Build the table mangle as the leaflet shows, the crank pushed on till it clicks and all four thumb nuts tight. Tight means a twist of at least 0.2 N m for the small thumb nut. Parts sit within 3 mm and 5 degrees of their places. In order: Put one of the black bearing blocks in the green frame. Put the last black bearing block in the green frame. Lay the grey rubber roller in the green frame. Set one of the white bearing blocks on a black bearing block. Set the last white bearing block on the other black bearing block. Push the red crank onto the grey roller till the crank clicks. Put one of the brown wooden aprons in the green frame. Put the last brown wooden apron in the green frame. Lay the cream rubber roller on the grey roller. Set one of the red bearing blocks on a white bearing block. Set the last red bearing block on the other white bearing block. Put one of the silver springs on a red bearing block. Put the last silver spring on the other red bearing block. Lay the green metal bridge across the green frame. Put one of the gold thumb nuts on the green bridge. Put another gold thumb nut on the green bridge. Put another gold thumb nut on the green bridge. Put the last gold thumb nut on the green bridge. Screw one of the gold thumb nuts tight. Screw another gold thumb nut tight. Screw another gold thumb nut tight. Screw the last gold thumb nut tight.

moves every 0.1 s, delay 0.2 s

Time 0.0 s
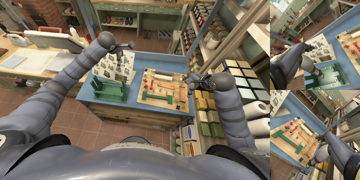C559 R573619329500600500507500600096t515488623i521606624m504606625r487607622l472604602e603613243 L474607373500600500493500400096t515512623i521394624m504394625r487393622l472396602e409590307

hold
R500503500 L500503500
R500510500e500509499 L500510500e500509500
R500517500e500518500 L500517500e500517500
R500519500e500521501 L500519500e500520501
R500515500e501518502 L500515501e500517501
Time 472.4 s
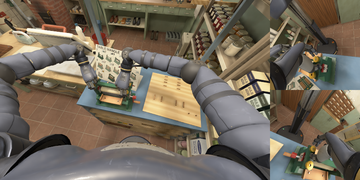C559 R483631329499600500485500401035t514522624i524572625m506572625r490540561l478540555e550570314 L427630342500600500441500581036t515479624i524429625m506428625r490460562l478460555e381559298

R500499500500481499500r500500502 L500500499501481499500r500500502l501501503
Rr500500501l500500502 Lr500500502l500500502
R502501501501500499500t498500500 L503500501500499500500r500500502
Ll500500501
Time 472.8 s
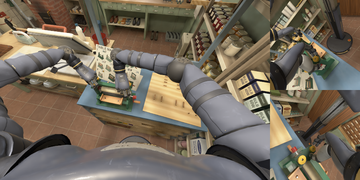C559 R483631329499600500521500402035t516522624i524572625m506572625r490540565l478540557e540568314 L427631342501600501416500554035t516479624i524429625m506429625r490460564l479461558e375558292

Rl501500501
hold
Rt500504500i500497500m500497500l501499501 Lt499496500i500502500m500504500
Rt500505500i500496500m500496500 Lt499495500i500503500
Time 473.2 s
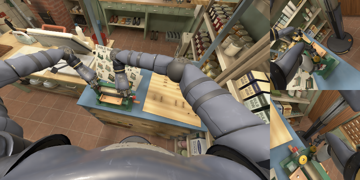C559 R483631329500600500521500402035t515522624i524572625m506572625r490540566l479540559e540568314 L427631342501600501416500554035t516478624i524429625m506429625r490460566l479461559e375558292

Li500503501m500505500
Rt500504500i500496500m500496500 L500500500t500496500i500503500m500505500
Rt500504500i500496500m500496500 Lt500496500i500504500m500505500
Rt500504500i500496500m501496500 Li500505500m500499500
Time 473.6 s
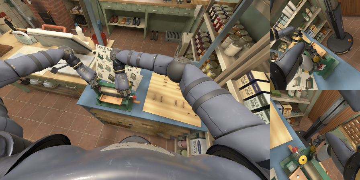C559 R483631329500600500521500402026t515527624i524568625m506568625r490540566l479539559e539568314 L427631342501600501416500554026t515473624i524432625m506433625r490460566l479461559e375558292

Rt500504500i500496500m501496500 Lt500496500m500499499
Rt500499500i500496500m500496500 Lt500496500i500504500
Ri500501500m500496500 Li499500500
Rt500507498i499497499m500498499 Lt500496499i499503499m500502500
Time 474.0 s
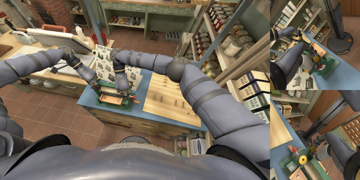C559 R483631329500600500521500402020t515528625i524564626m506563625r490540566l479539559e539568314 L427631342501600501416500554020t515469624i524436626m506433625r490460566l479461559e375558292

Rt502522493i498491497m499492496r500501498l500501498 Lt502485495i498509497m500508498r500499498l500499498
Rt503533487i498484495m499487493r500500497l500500497 Lt503474489i498515495m499513495r500500497l501500497
R500499500500504500500t503526491i499487496m499489495l501500497 L500500500500504500500t504470487i498517494m499515494
R500499500500523500500r500500497l501500497 L500500500500523500500t503474490i498516495m499513495r500500497l501499497
R501500500500543501500t504524491r500500497 L501500500500543500500t502479492i498514496m500512496r500500497l501500498
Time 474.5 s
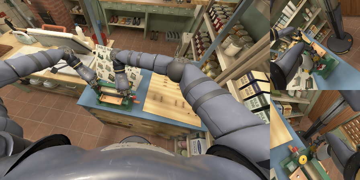C559 R483631329500600501520500402016t515532624i524564625m506562624r490540564l479539557e540568314 L427631342501600500416500555016t515466624i524437625m506434625r490460563l479461557e375558292

R502500500500552501500t504526490i497486495l500500498e551509500 L501500500500552501500i498513496l500500498e527499530
R501500499500554501500t504527489m500489495r500500497l500500498 L501500500500554501500t502476490m500512495r500500497l500500498
R501500499500554501500t505530487i497484494m500487494l500500498e555507493 L501500499500554501500t502472488i497515495m500513495l500500498
R500500498500553501500t505534484i497482493m500486493r500501497l500501498 L500500498501553501500t503469486i497516494m500514494r500499497l500499498
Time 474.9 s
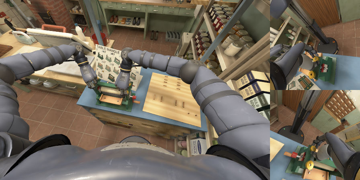C559 R483631329500600501448501415016t514532624i524563625m506561624r490540560l479539554e559572313 L427631342501600500476500597016t516467624i524438625m506435625r490460560l479461554e385559303

R500500498500549501500l500501498e543497491 L500500498500549500500t503467484i497517493m500515493l500499498e513493512
R500499498500544501500 L500500498500544501500
R499499498500534500500m499485493r499501499l500501499 L499499498500534501500r499499499l500499499
R499499498500517500500 L499499498500517500500
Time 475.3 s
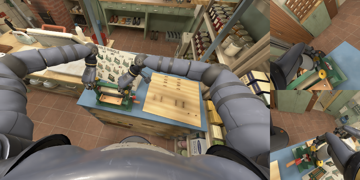C559 R483631329500600500404500473015t513532624i525563625m507562624r491541557l479540552e578571310 L427631342501600500548499588015t518467624i524439625m506437624r491459557l479460552e391557309

Rt508533485r499501499l500501499 L498500498500505500500t498467484m500513494r499499499l500499499
hold
hold
Rt504519493i498490496m499491496 Lt497481493i498510497m500507497
